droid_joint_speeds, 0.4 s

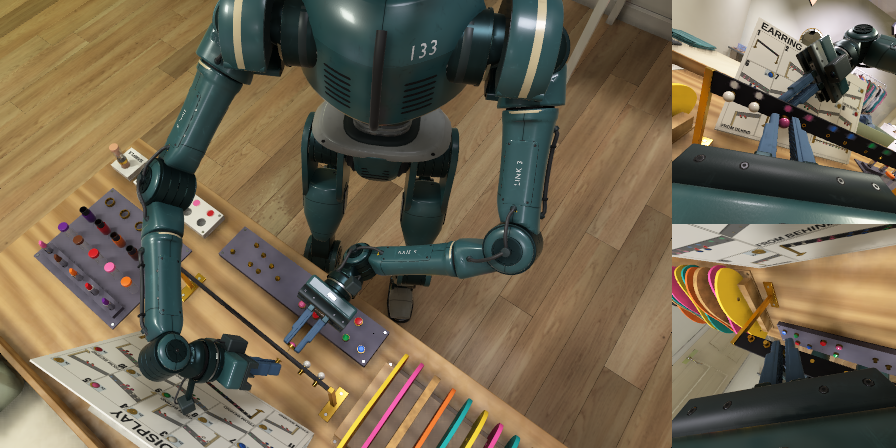R joints 48 26 -46 60 90 -87 -142, 517 -128 126, -20 65 -73, -39 -74 -54, 6. L joints 50 9 -114 82 -54 -69 -46, 462 -97 114, 88 -48 0, -47 -86 21, 16. Torso joints 479. Base. Camera 698 47 1037, -47 -10 -88, -17 99 -3

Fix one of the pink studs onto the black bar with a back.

[-0.04, -0.01, 0.00, 0.00, -0.01, 0.03, -0.02, 0.94, 0.01, -0.04, 0.02, -0.09, 0.01, 0.06, 0.03, 1.00, 0.000, 0.000, 0.000, 0.000]
